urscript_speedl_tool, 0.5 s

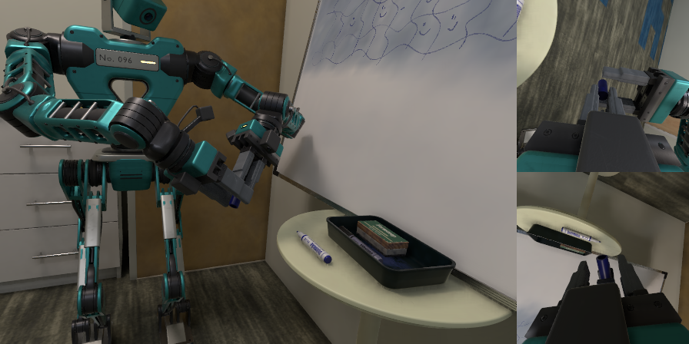R -31 172 532, 70 61 37, -67 36 65, 50. L -20 156 553, -27 71 -65, -70 -61 -38, 17. Camera 891, 2 23 97, 100 -7 0

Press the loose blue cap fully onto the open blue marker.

speedl(in_tool([0.001, 0.000, 0.007, 0.00, 0.00, 0.01]), a=5) # right
rq_move(228) # right
speedl(in_tool([0.000, 0.000, 0.000, 0.00, 0.00, 0.00]), a=5) # left
rq_move(255) # left
